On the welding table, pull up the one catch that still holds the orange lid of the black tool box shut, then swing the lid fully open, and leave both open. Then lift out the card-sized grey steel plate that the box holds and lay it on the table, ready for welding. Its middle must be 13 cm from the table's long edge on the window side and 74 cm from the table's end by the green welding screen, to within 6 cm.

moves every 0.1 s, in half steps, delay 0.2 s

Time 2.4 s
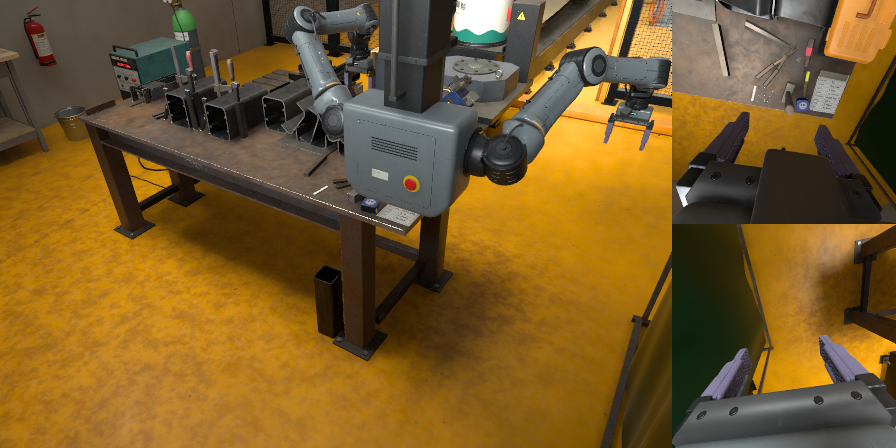C535 R727687612500600500419500558094e657608570 L516669710500600500581500442094e470593652

hold
B500502502
B500508508
B500516517
B500524525
B501531532
B502538539
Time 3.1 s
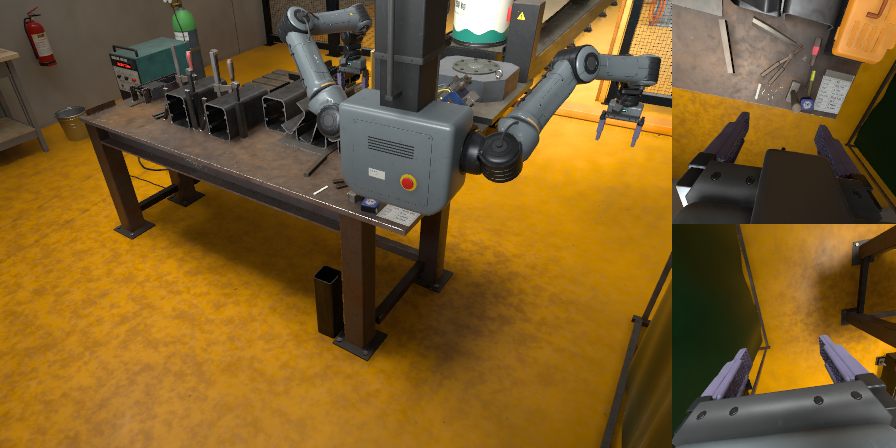C535 R721687621500600500417500555094e654608575 L507669712500600500583500445094e464592652

B503545546
B505551551
B508556556
B511560559
B515563561
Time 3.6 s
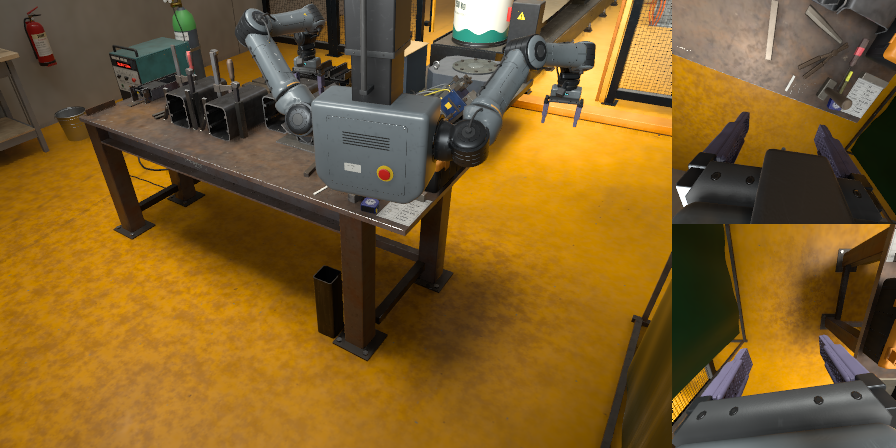C535 R688687665500600500408500540094e631608605 L461669718500600500592500460094e431593652

B518564563
B521564563
B524562562
B527559559
B528555556
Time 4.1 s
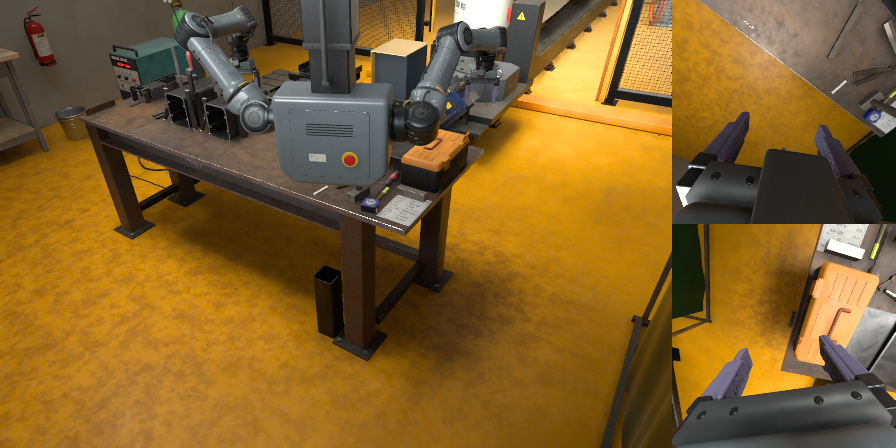C535 R630687723500600500402500517094e590608651 L398669721500600500598500483094e385593649

B528551553
B526545548
B523539542
B519533535
B515526527
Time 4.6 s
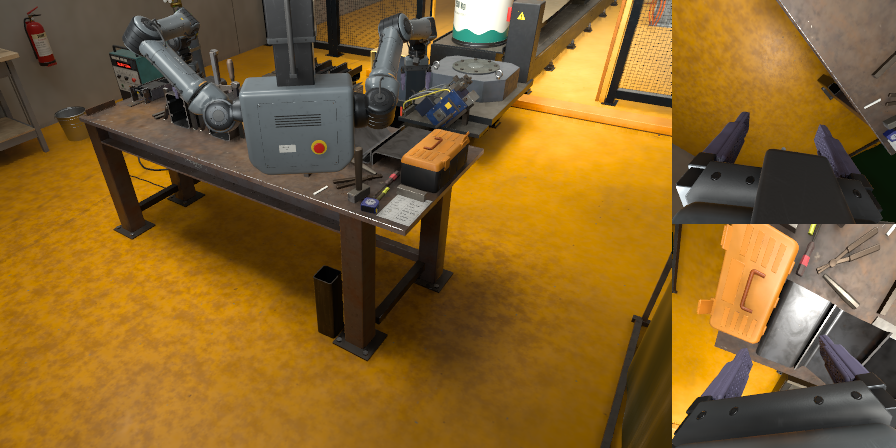C535 R573687767500600500400500497094e547608688 L346669718500600500600500503094e347593644

B511519520
B507511512
hold
hold
hold
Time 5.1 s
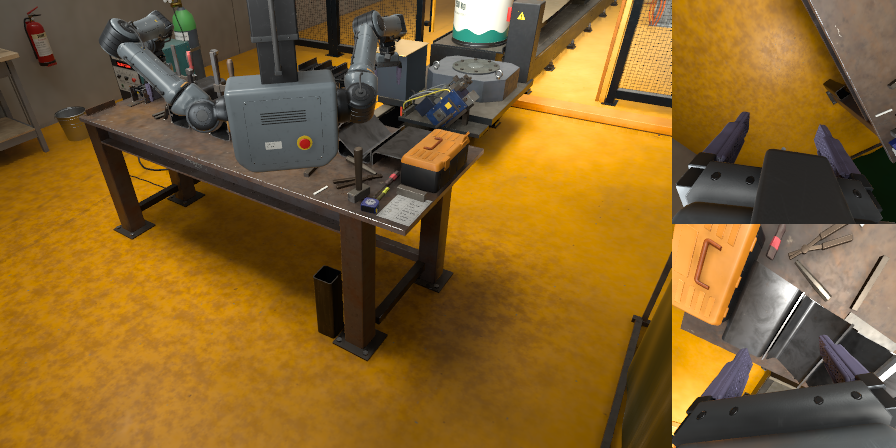C535 R549687781500600500401500489094e525608703 L326669714500600500599500511094e330593639

hold
hold
hold
hold
hold
R503500500500502500500
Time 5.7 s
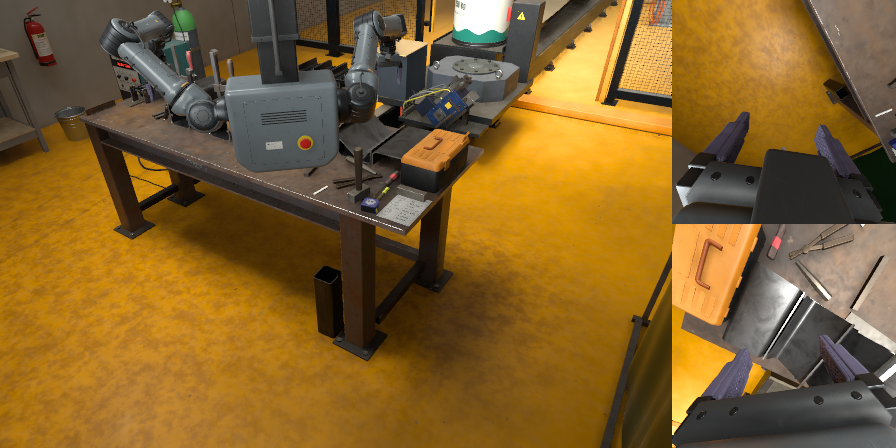C535 R550687781500600500401500489094e525608703 L327669714500600500599500511094e330593640

R507498500500506500500
R513496498501512502500
R522494496501518502500
R529494496501526502500
R535494494502532503500
R540492493504536505500e528500494
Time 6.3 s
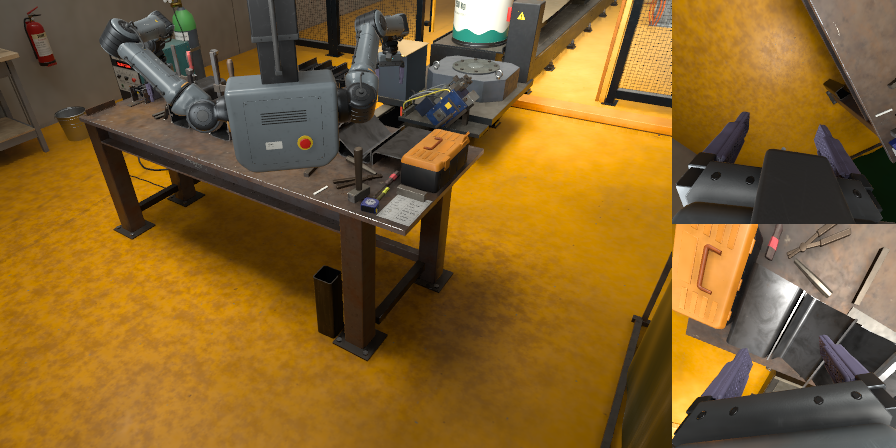C535 R552686780499600500400499498094e527607702 L327669714500600500599500511094e330593640

R547490490502542506500
R552490487501546504500
R558492485502552506500
R561492483501556509500e545502484
R566492479500560510500
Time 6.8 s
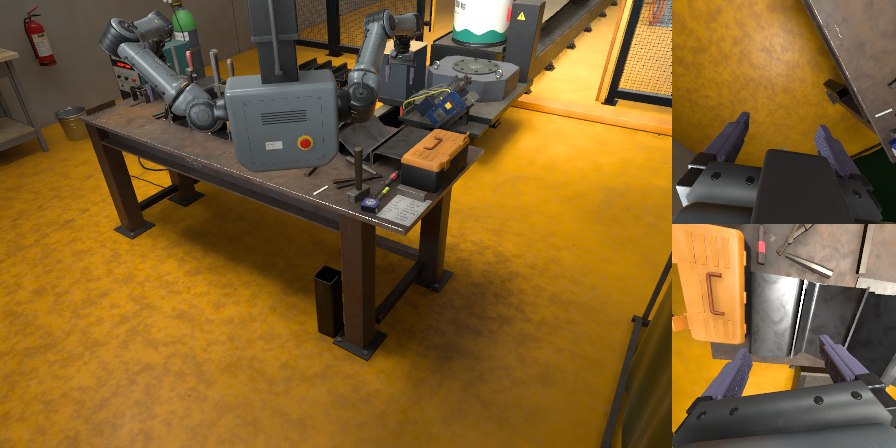C535 R564684778496600503406495534094e535606700 L327669714500600500599500511094e330592640

R571494475500566510500e550504481
R573498472498570511500
R575502468497574512500e554506476
R576504465496576515500
R577508459496580515500e556510469
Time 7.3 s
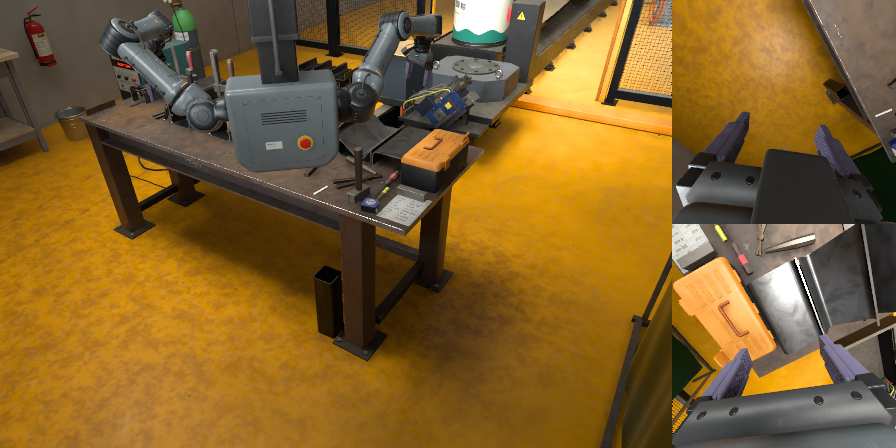C535 R583682771490599508443488581094e549606694 L327669714500600500599500511094e330593639

R576512455493582517500
R575514450491584519500e557516463
R574520449491586521500
R572526445489588523500e555522460
R566532442488588524500
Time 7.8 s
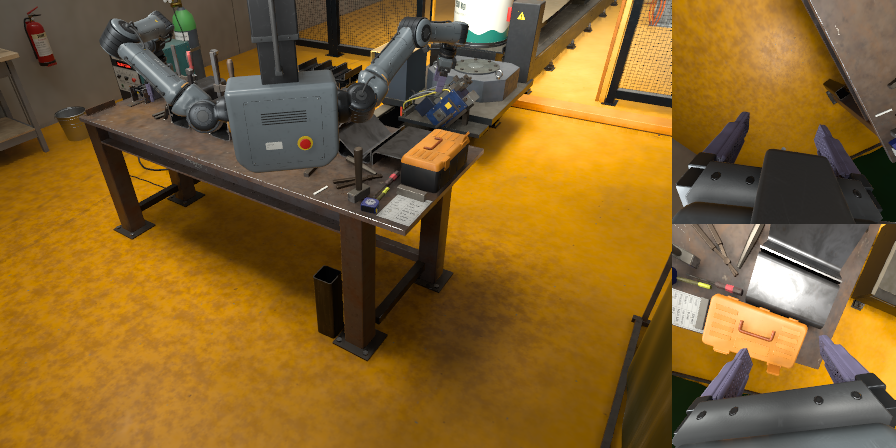C535 R604685759482597513518490598094e564610685 L327669714500600500599500511094e330593639

R564536439484588526500e553530457
R559540438484586529500e553538457
R553544437482586530500
R547548436480586530500e543536454
R540554436478584531500
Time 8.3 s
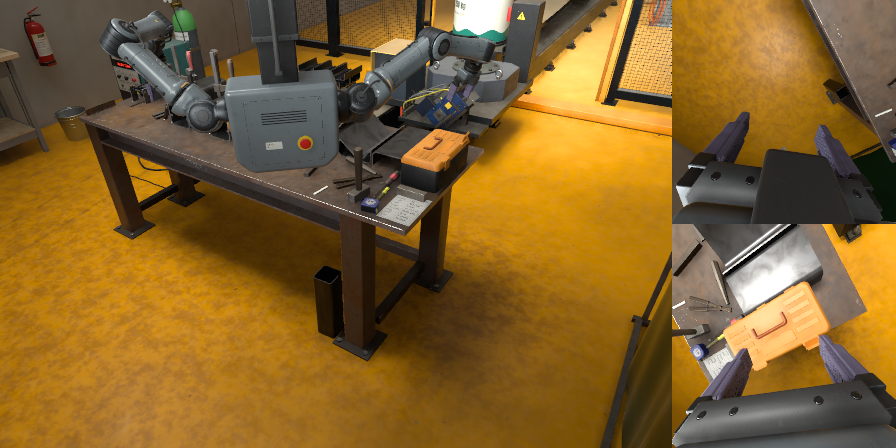C535 R624695741471593521588517545094e582618670 L327669714500600500599500511094e330592639

R534556438476582532500e538544457
R528558440476580535500
R523560439476576535500e531550458
R515560442474572536500
R512562445473570534500e522548462
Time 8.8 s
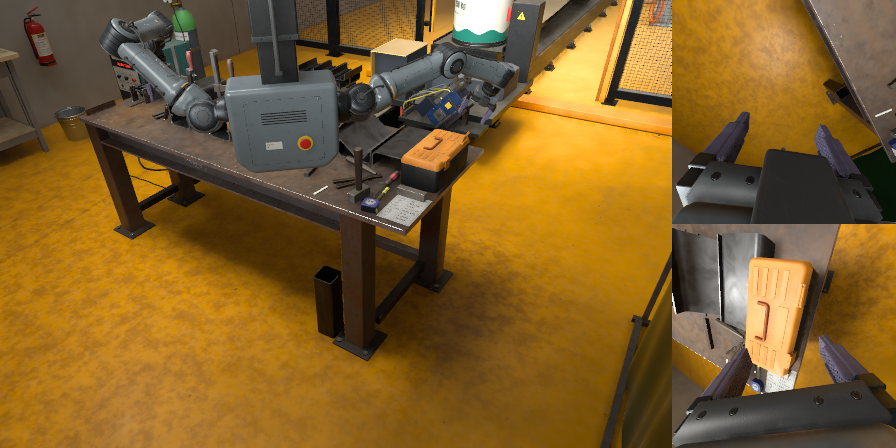C535 R632708725463589527585544472094e590628660 L327669714500600500599500511094e330593639

R505562449473566534500
R501562450471562536500
R494560455473558534500e511548467
R491558457472556533500
R489556461474552532500
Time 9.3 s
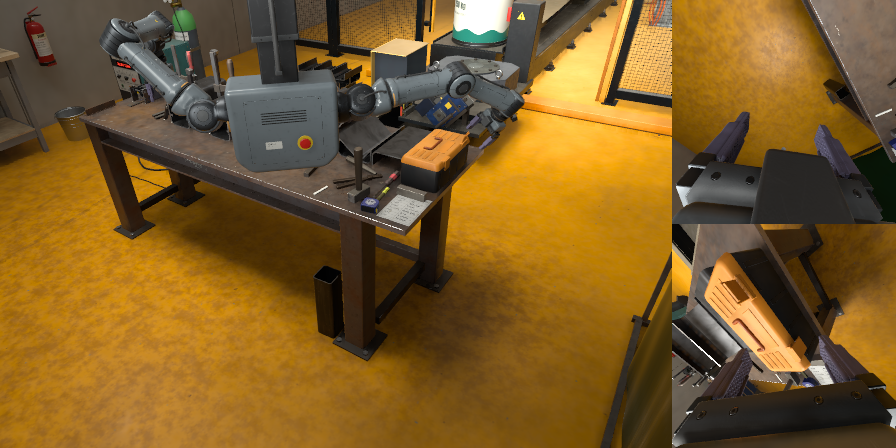C535 R634725710453582533531551420094e595641649 L327669714500600500599500511094e330593639

R485550466475546530500
R485548469477542529500
R484544472478538528500
R484542475480532524500
R485536479481528521500
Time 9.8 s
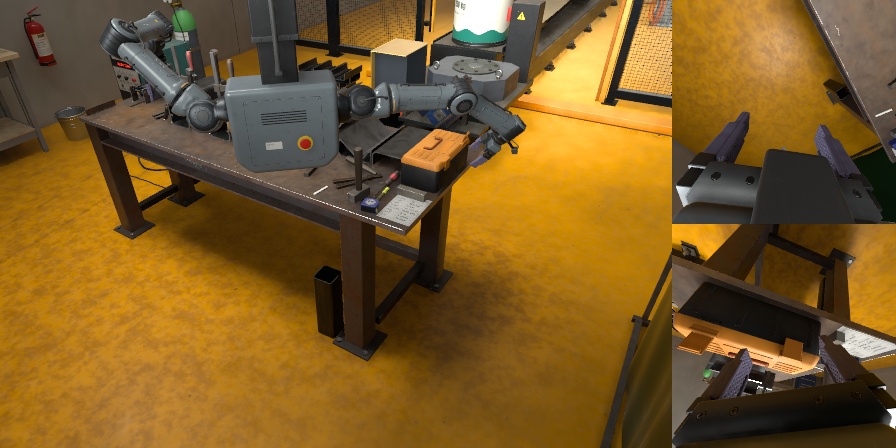C535 R630741699446574539472528408094e597655641 L327669714500600500599500511094e330593640

R485530483484524519500
R487526485487520517500
R488522487488516514500
R491516491491512511500
R494510495495510506500
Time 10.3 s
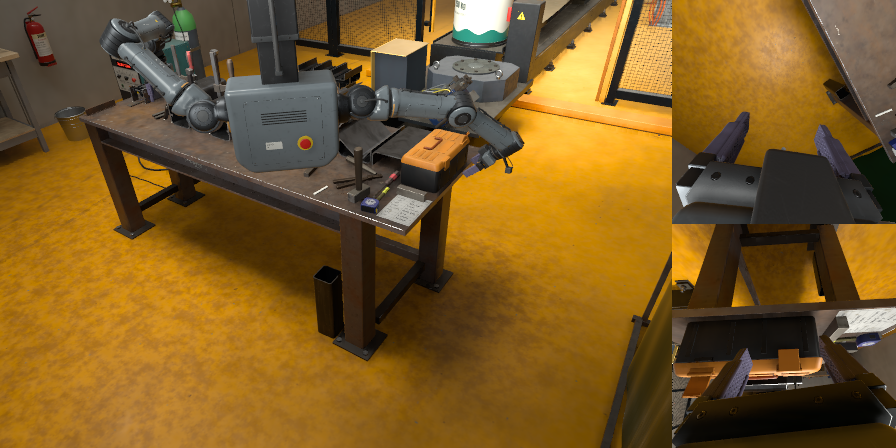C535 R627749695442570541449508415094e597661638 L327669714500600500599500511094e330593640

R498506497497506502500
hold
hold
hold
R479510515502500503496
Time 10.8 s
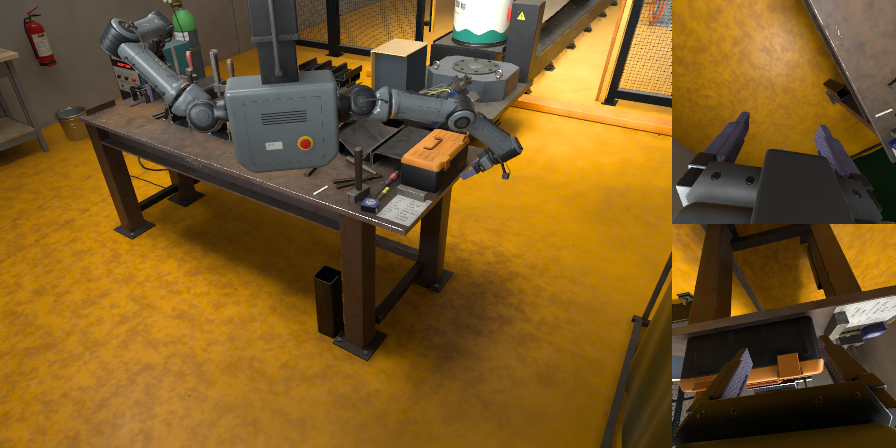C535 R625752693441569542442500419094e596663636 L327669714500600500599500511094e330593640

R459518532504500505500
R451520538505500506500
R454516538505500506496
R454516536502500506496
R456512535504500505496
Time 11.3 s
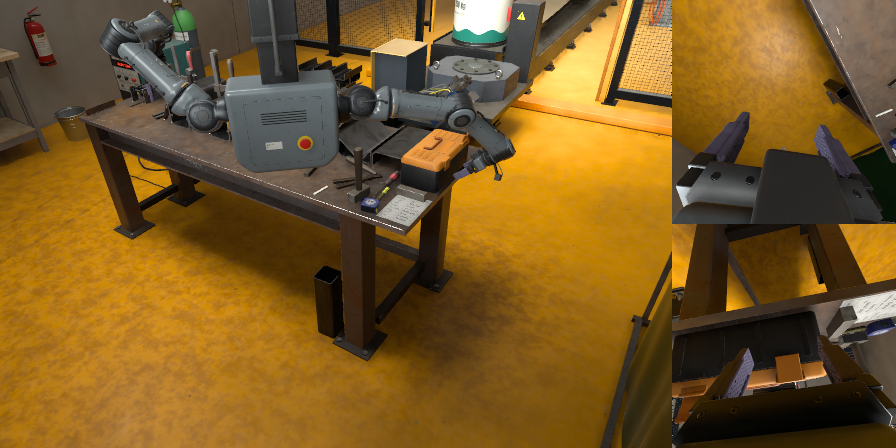C535 R618755699438565544442500419090e596662638 L327669714500600500599500511094e330593640

R464506526502500503496
R476502515500500500496
R490500507500500500496
R498500501500500500496
R500500500500500500496
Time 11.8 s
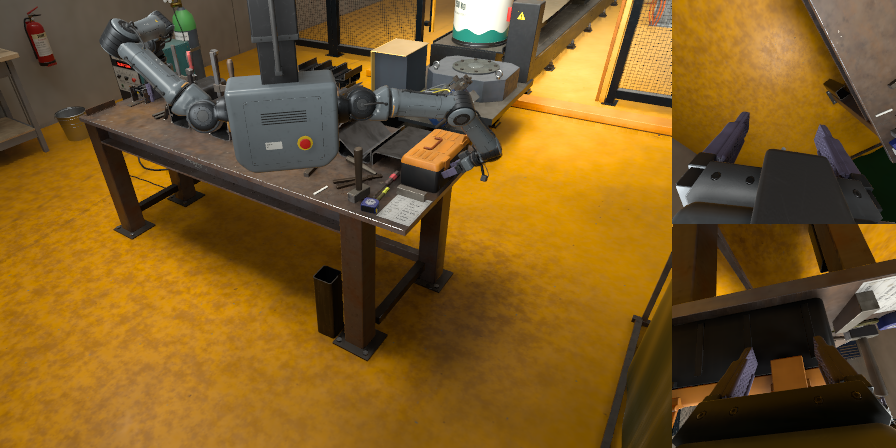C535 R608757707436562545442500419078e596660640 L327669714500600500599500511094e331593640

R500500500500500500496
R500500500500500500496
R500500500500500500496
R500500500500500500496
R500500500500500500496
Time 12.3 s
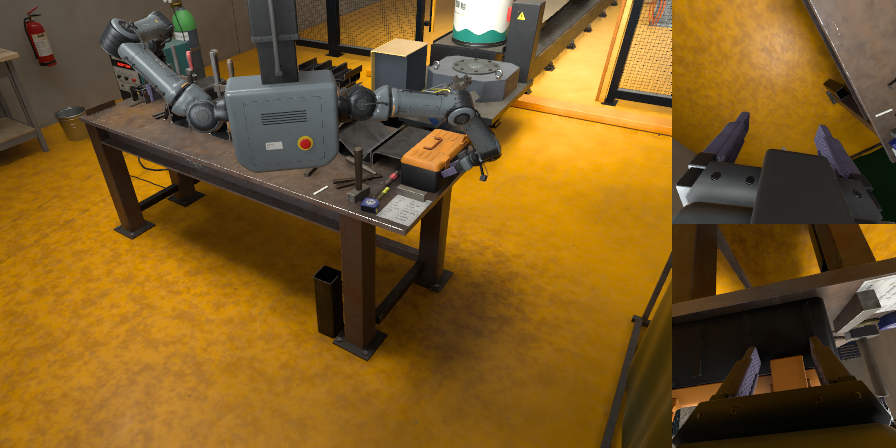C535 R608757707436562545442500419070e596660640 L327669714500600500599500511094e330593640

R500500500500500500496
R500500500500500500496
R500500500500500500496
R500500500500500500496
R500500500500500500496
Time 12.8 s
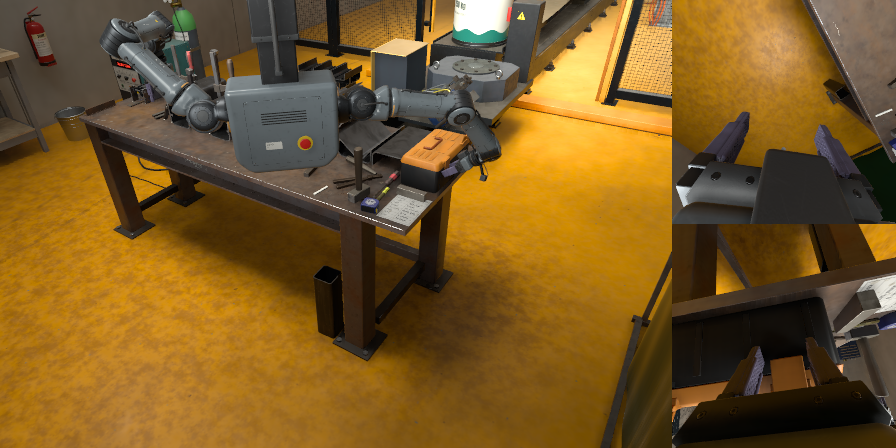C535 R608757707436562545442500418060e596660640 L327669714500600500599500511094e330593640

R500500500500500500496
R500500500500500500496
R500500500500500500496
R500500500500500500496
R500500500500500500496
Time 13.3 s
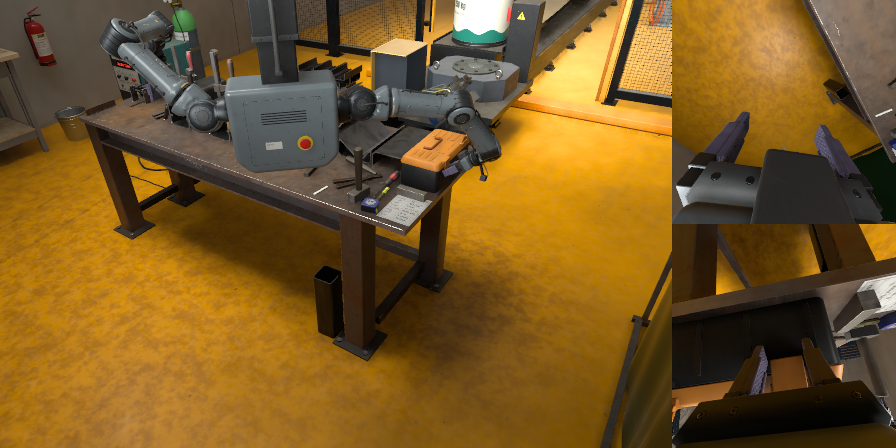C535 R608757707436562545442500418050e596660640 L327669714500600500599500511094e330593640

R500500500500500500496
hold
hold
R505498496
R511496492
R519492486500500500496
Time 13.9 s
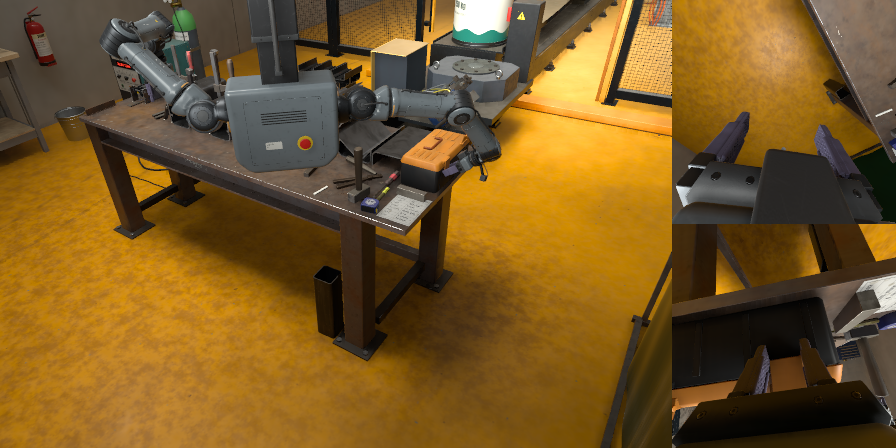C535 R608758707436562545442500418044e596660640 L327669714500600500599500511094e330593640

R524488482500500500509
R524482482
R523476484
R519470486
R516464488
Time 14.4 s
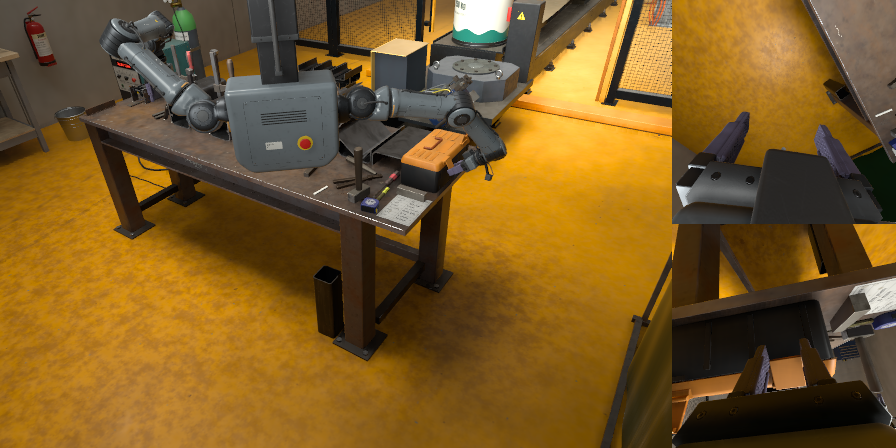C535 R612755703436562545442500418044e596661639 L327669714500600500599500511094e330593640

R508460494
R500458500
R490460507
R482464513
R476470518
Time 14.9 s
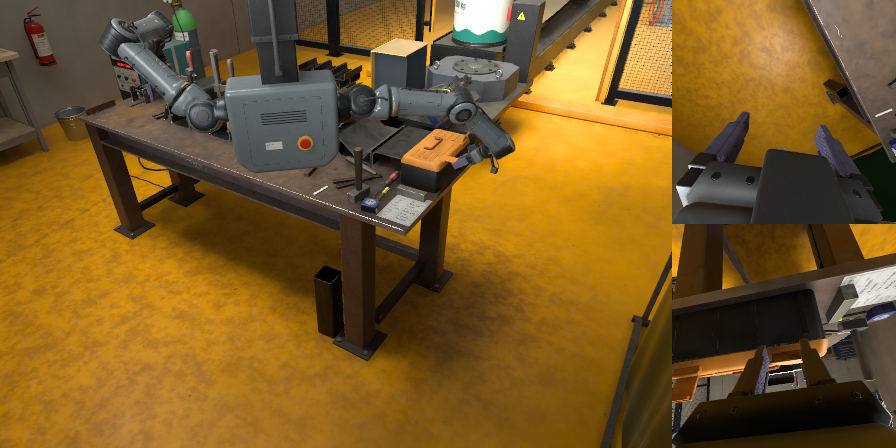C535 R615745701436563545442500419044e597657639 L327669714500600500599500511094e330593640

R472476520
R472482520
R476490518
R483494515
R488496511
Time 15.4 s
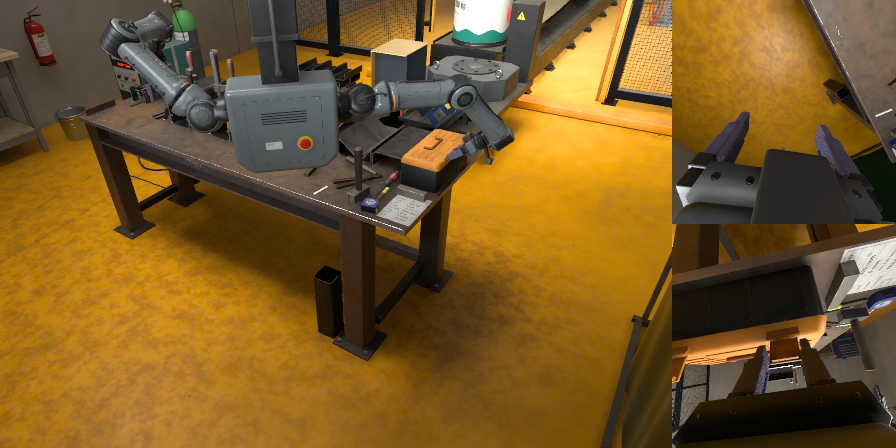C535 R609737705436562545442500418044e597647645 L327669714500600500599500511094e330593640

hold
hold
hold
R495482504494502492507
R490466507488502484500
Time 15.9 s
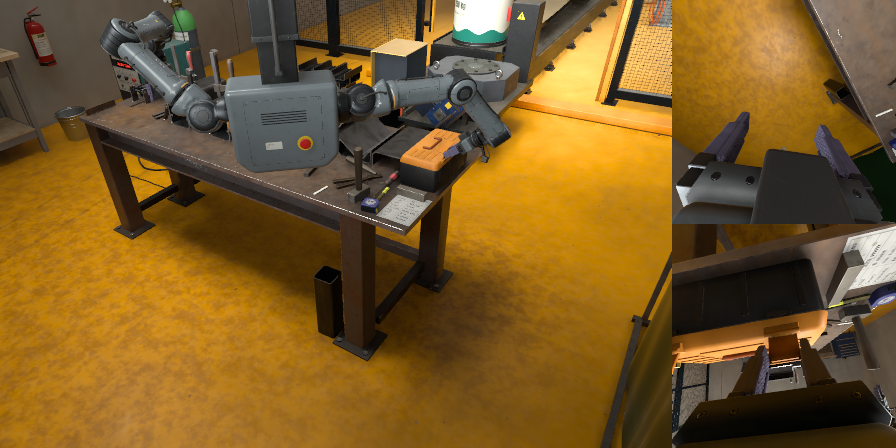C535 R607737707436562545442500418044e596645647 L327669714500600500599500511094e331593640

R484452512484500477500e456384572
R479446515481500474500
R476446518479500471500
R472448520478500469500
R468448524476498470500
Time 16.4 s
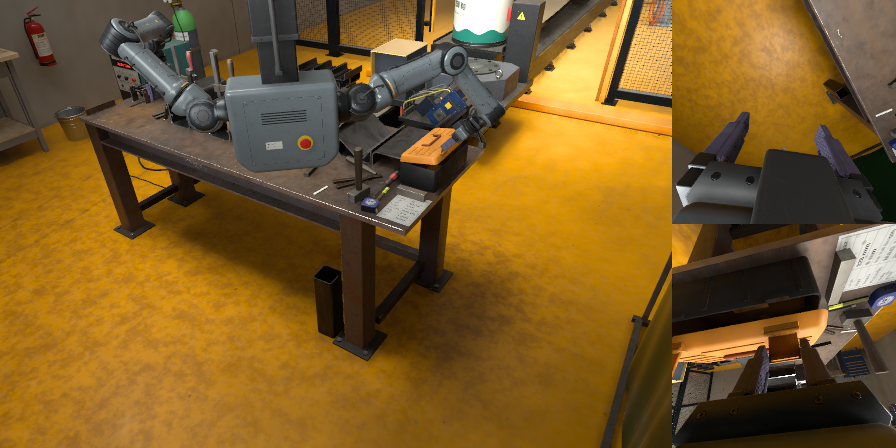C535 R603728710448577538441500419044e587622662 L327669714500600500599500511094e330592640

R464452526476498470500
R461456528478498469500
R458458531478500469500
R455460533478500469500
R447464536479500471500
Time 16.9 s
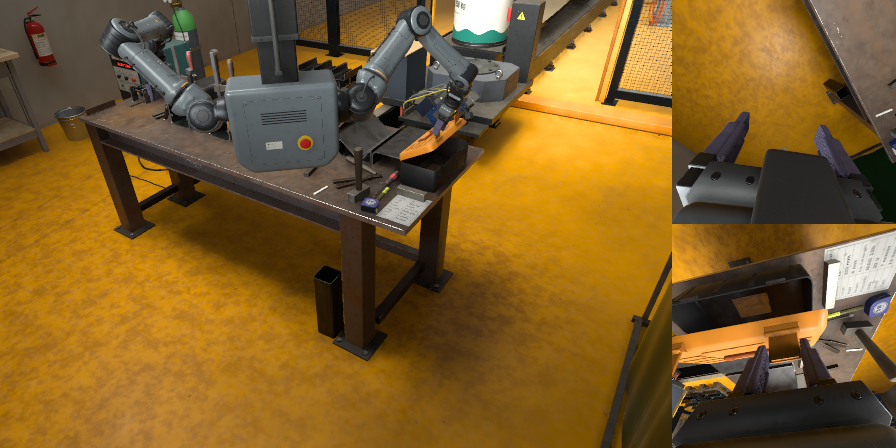C535 R595714716474594519441500419044e558599682 L327669714500600500599500511094e330592640

R441468541480500472500
R433474544482500476500
R423482551488498487500
R418492557495500496500
R420504556
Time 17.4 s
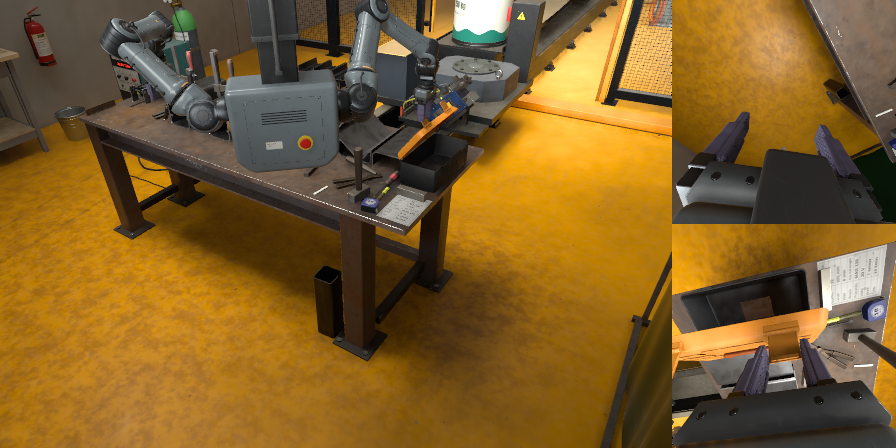C535 R581704726501600500441501420044e524592693 L327669714500600500599500511094e330592640

R421512555e451522518
R424520552e441540531
R428528550e441548531
R435532543501500502500
R441536535e467536519
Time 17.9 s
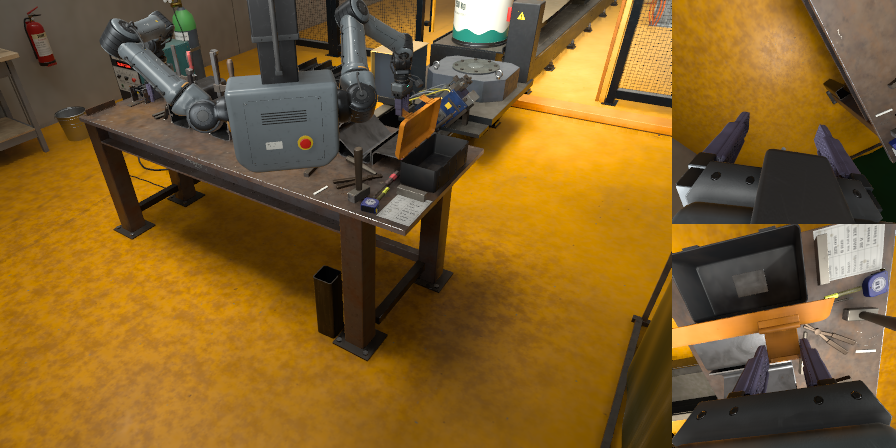C535 R558705743503600498441500419044e505599698 L327669714500600500599500511094e330592640

R454536528e472538520
R462534523
R476528515
R487522509
R494514505
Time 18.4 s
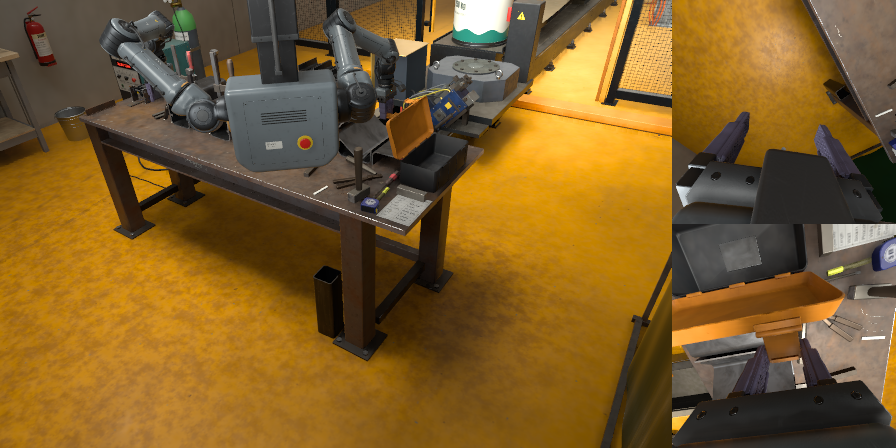C535 R546713752503600499441500419044e499606702 L327669714500600500599500511094e330592640

hold
hold
hold
R503506498500500500516
hold
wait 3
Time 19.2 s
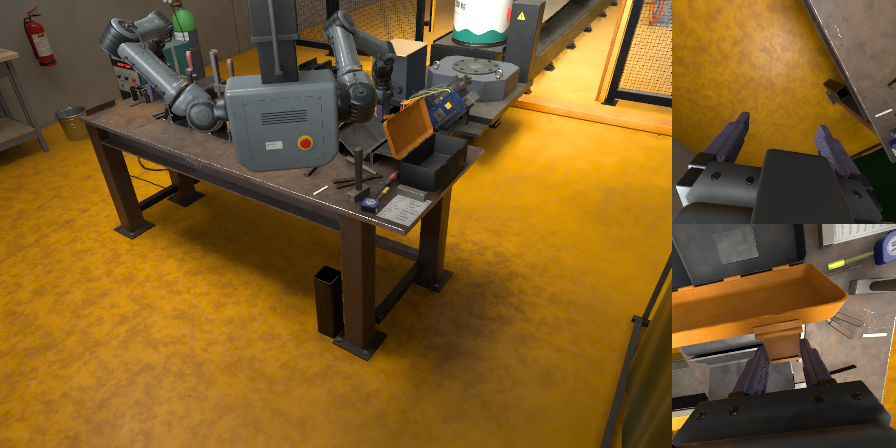C535 R544715753502600498441500419044e499607703 L327669714500600500599500511094e330593640

hold
R501486502
R501462502
R510442500500492500500
R524432495500478500500
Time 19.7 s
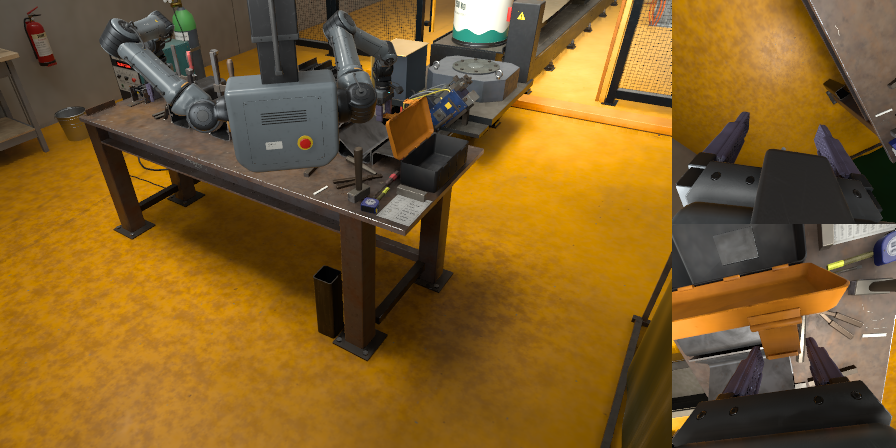C535 R544713753502600498441500419060e499607703 L327669714500600500599500511094e330592640

R545440490500466500528
R563458484498462501500
R575478480498462501500
R581494478500464500500
R581502478500464500500
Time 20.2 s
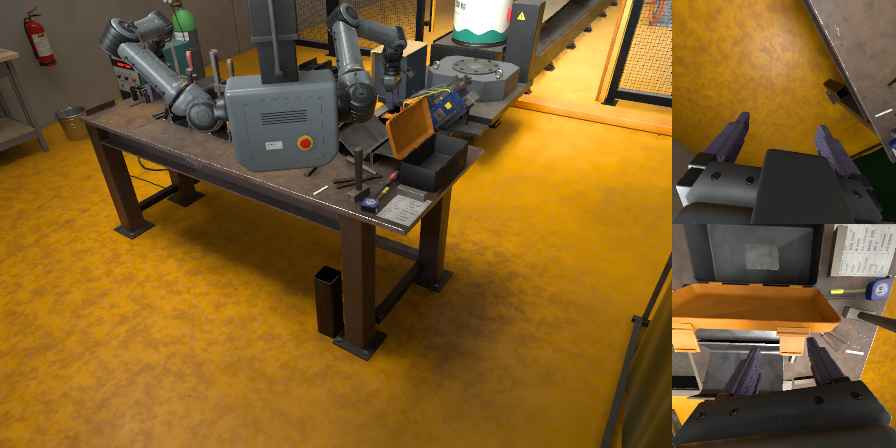C535 R555699750502600498464499407069e503601699 L327669714500600500599500511094e330592640

R581504478500464500500
R581504478500462500500
R578504478501462502500
R578508478500464500500
R578516478498464501500
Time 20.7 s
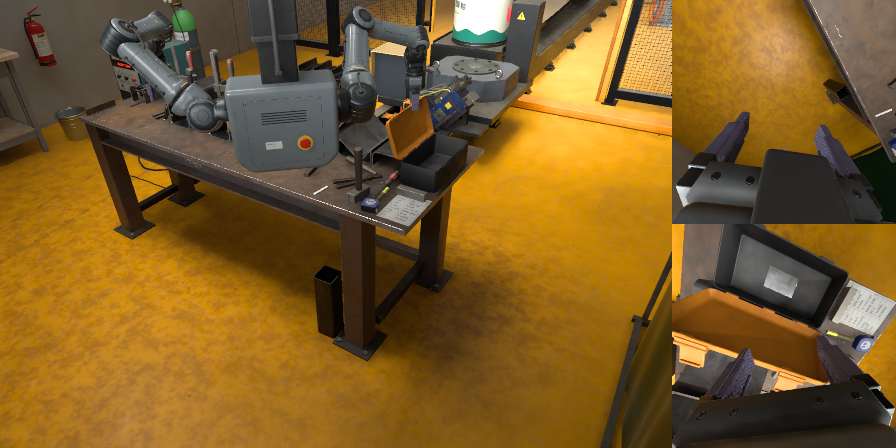C535 R577699744502600499499499400088e515605702 L327669714500600500599500511094e330593639

R570532484500464500500
R559550489500464500500
R541566495500462500500
R527576500500462500500
R517582503501464502500
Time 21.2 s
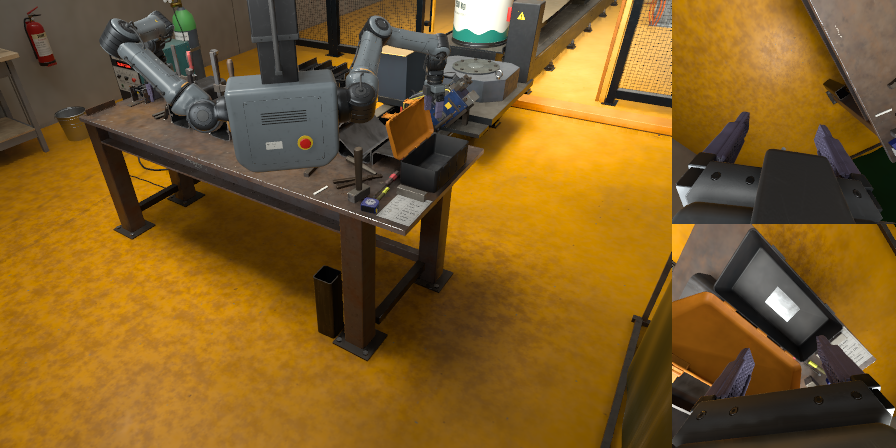C535 R596708739501600499534499406088e531614705 L327669714500600500599500511094e330593639

R511582505501464502500
R509582506500464500500
R509584509502464499500
R506584508503462500500
R506582505500462500500
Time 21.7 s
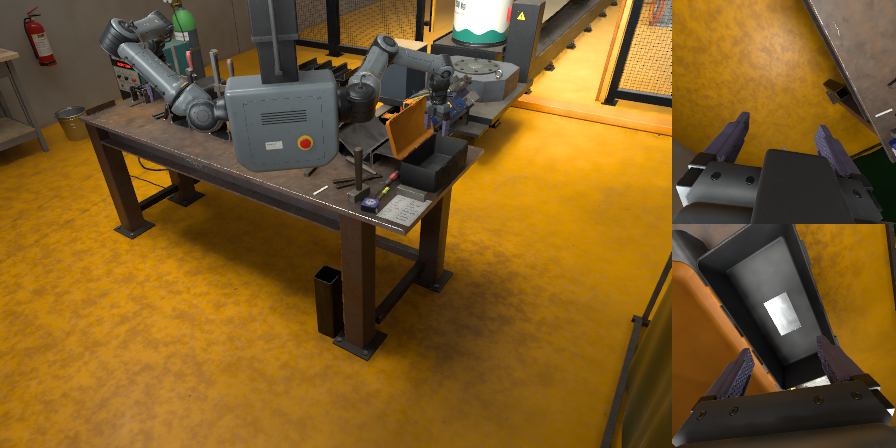C535 R600730740500600499564499424088e538631708 L327669714500600500599500511094e330592640

R504582505500472500500
R504582502
R503574500
R501562502
R500540503
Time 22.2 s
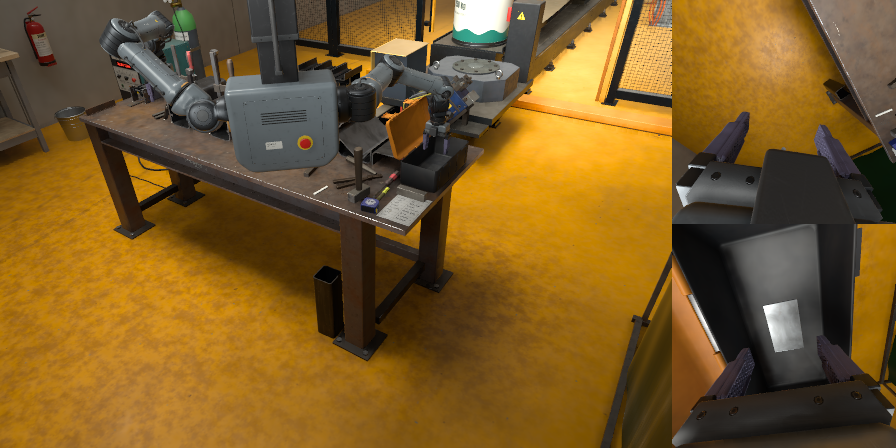C535 R601753741500600500581500441088e544649708 L327669714500600500599500511094e330592640

R500516500
hold
hold
hold
R500526500500498500503
